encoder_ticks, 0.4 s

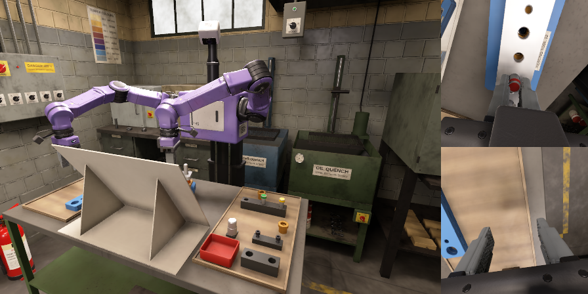R joints 114 40 49 64 90 93 -18, 618 -359 101, -1 0 -100, 8 -100 0, 63. L joints 126 18 55 98 -35 -78 17, 479 47 117, 1 0 -100, -93 -38 -1, 18. Torso joints 779. Base. Camera 1122 577 453, -85 -43 -30, -45 89 -1
3348,2501,2609,2776,3071,3109,1844,63,3484,2254,2669,3168,1651,1156,2240,18,779,0,0,2048

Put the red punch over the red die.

3346,2500,2609,2775,3072,3109,1843,63,3462,2252,2665,3169,1626,1175,2241,0,779,0,0,2048
